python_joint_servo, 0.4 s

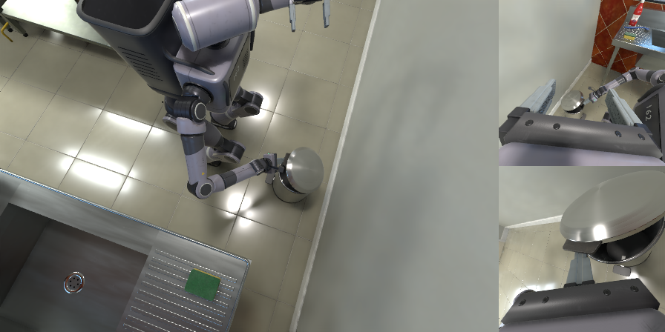R joints 25 50 -69 97 -137 15 39, 420 -159 465, 50 58 -64, 35 -81 -47, 0. L joints 89 34 -25 117 -83 89 15, 356 91 1078, 39 -79 -47, -92 -38 -11, 94. Torso joints 140. Camera 387 -614 1742, -8 28 -96, 94 33 1
right.servo_j([0.431, 0.867, -1.211, 1.692, -2.389, 0.254, 0.681])
right.gripper.move(0.000)
left.servo_j([1.559, 0.599, -0.440, 2.036, -1.440, 1.561, 0.264])
left.gripper.move(0.094)
torso.move(0.140)

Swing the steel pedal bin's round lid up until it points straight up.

right.servo_j([0.521, 0.857, -1.075, 1.799, -2.453, 0.497, 0.766])
left.servo_j([1.560, 0.599, -0.440, 2.035, -1.440, 1.561, 0.264])
